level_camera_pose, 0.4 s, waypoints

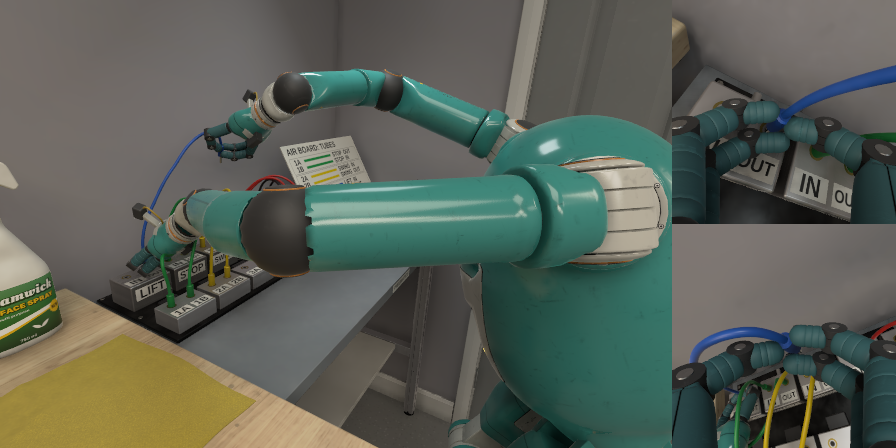R -253 128 831, -74 54 41, 64 36 68, 1, tips 0 -9 129, 12 12 132, -12 6 130. L -377 328 699, -71 58 41, 23 -35 91, 0, tips 0 9 129, 12 -11 132, -12 -3 127. Base. Camera 1262, 1 33 94, 100 -3 0
R437532458426554541564536568001t500500500i500500500m500500500 L406582425429558541523465591000t500500500i500500500m500500500 B500500500

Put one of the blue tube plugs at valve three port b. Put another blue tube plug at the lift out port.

R437532458426554541564536568000t500512489i500481485m500505504 L406584425429558541523465591000t500487492i500515492m500504498
